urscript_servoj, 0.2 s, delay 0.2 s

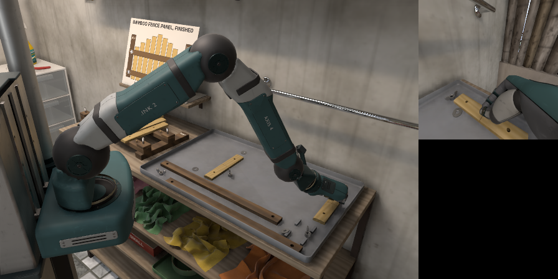R joints 1 51 100 -22 53, 728 19 41, 41 47 -78, 76 -66 0, 0, tips 16 42 123, 17 54 124, 6 44 70. Torso joints 618. Base. Camera 164 -665 650, 23 86 -46, 97 -26 0
servoj([0.0257, 0.8861, 1.7515, -0.3910, 0.9206])
rq_move(255)
set_thumb([0.016, 0.042, 0.123])
set_index([0.017, 0.054, 0.124])
set_middle([0.006, 0.044, 0.070])
set_torso([0.618])
set_base([0.000, 0.000, 0.0000])

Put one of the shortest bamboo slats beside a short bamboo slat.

servoj([0.0275, 0.8647, 1.7577, -0.3748, 0.9190])
rq_move(186)
set_thumb([0.015, 0.019, 0.124])
set_index([0.015, 0.075, 0.125])
set_middle([0.006, 0.043, 0.073])
set_base([0.000, 0.000, 0.0002])
